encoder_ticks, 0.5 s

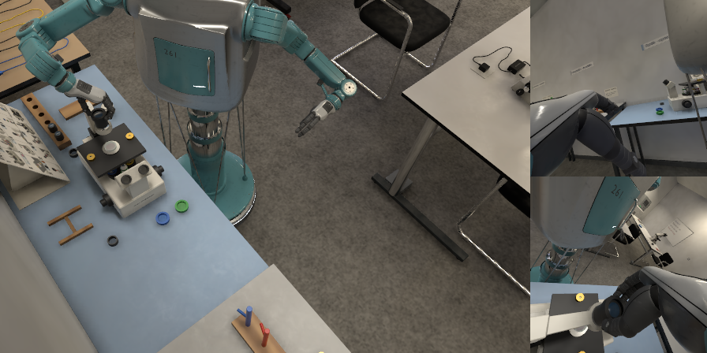R joints 43 54 -32 120 100 -90 -48, 344 -205 342, 3 -1 -100, -20 98 -1, 40, tips 15 17 124, 21 72 125, 3 73 126. L joints -46 4 59 82 123 -94 -88, 45 399 150, 46 -58 -67, -83 -1 -55, 96, tips 15 12 123, 21 -106 124, 4 -106 125. Torso joints 422. Base. Camera 1142 481 1471, -54 -10 -84, -26 96 6
2541,2659,1680,3409,3182,1025,1497,40,15,17,124,21,72,125,3,73,126,1521,2094,2719,2979,3453,981,1050,96,15,12,123,21,-106,124,4,-106,125,422,0,0,2048

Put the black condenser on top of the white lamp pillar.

2530,2658,1675,3410,3167,1034,1488,26,16,36,121,21,60,123,4,65,124,1521,2094,2719,2979,3453,981,1049,96,15,12,123,21,-106,124,4,-106,125,422,0,0,2048
